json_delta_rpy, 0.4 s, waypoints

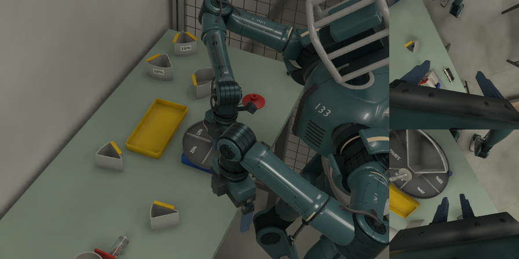R 353 -48 157, 5 2 -100, -52 86 -1, 27. L 401 299 346, 0 -1 -100, -33 94 -1, 110. Base. Camera 610 1084 1390, -11 -70 -71, -99 15 1

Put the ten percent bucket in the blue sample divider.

{"right": {"position": {"x": 130.4, "y": 92.3, "z": -23.9}, "rotation": {"roll": 4.1, "pitch": -6.2, "yaw": -15.9}}, "left": {"position": {"x": 0.1, "y": -0.1, "z": -0.1}}, "base": {"forward": -0.1, "left": 0.0, "turn_left": 0.0}}
